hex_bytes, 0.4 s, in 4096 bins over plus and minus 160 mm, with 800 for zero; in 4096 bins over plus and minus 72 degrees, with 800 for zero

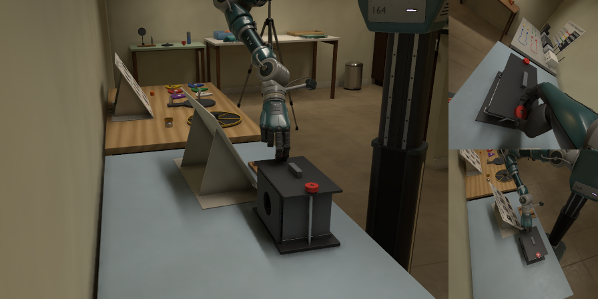R 142 410 1114, 0 100 0, -2 0 -100, 21, tips 15 29 124, 24 65 125, 6 65 125, -10 43 56, -22 41 51. Base. Camera 575, -1 33 94, 100 2 0

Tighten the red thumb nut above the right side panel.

8028028008007F7D16EE7800800800800800800800800800800800800800800800800800800
